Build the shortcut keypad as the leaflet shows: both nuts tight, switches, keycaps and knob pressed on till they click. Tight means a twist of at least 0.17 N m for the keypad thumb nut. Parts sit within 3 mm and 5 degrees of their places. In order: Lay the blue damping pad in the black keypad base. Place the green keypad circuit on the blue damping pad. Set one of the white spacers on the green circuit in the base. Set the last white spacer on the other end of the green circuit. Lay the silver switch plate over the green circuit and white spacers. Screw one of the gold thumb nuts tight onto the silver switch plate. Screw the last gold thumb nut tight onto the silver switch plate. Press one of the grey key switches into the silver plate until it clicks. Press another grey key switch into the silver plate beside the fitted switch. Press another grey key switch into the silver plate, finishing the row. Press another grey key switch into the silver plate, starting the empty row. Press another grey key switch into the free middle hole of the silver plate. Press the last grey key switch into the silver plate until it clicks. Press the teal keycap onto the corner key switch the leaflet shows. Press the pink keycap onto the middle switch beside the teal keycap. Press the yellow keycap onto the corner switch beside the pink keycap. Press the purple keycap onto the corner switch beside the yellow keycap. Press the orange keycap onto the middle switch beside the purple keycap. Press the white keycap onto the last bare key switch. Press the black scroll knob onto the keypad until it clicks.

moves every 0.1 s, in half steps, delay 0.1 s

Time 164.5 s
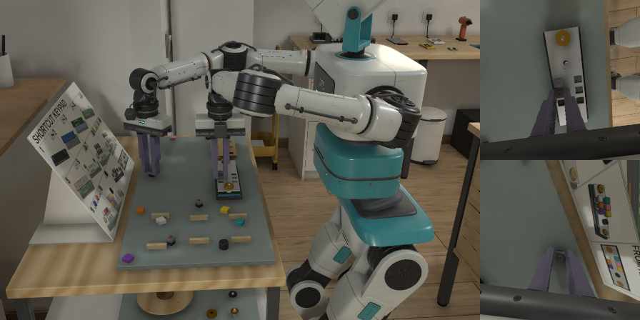C525 R435659565499600502411498546024e491589613 L485654549501600500600499510015e505575479

hold
hold
R500500500500500500493
hold
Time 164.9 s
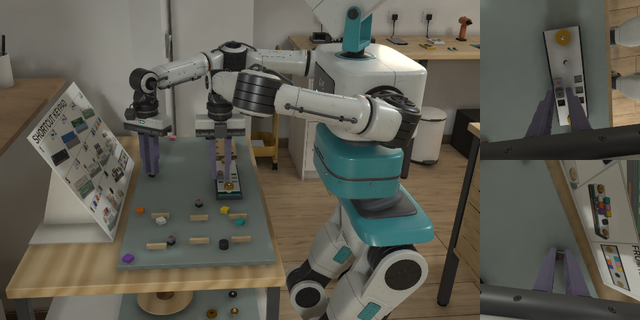C525 R435659565499600502411498546015e491589613 L485655549501600499600499510024e505575479

R500500500500500500494
hold
L500494500
L500486500
L500476500
L499472496500502500500
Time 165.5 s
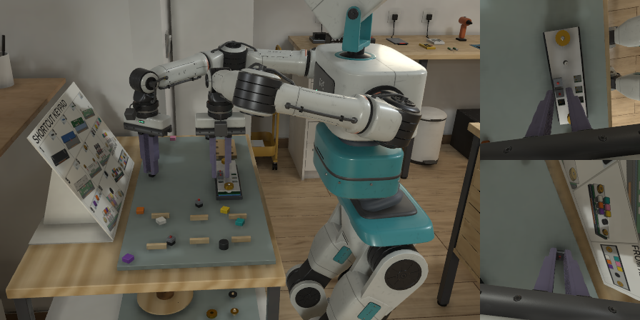C525 R435659565499600502411498546015e491589613 L485653549501600499600499510024e506574479

R500496500 L490478478500506500500
R500492500 L482484455500510500500
R499486498 L474492424500518500500
R501480497 L465500400500524500500
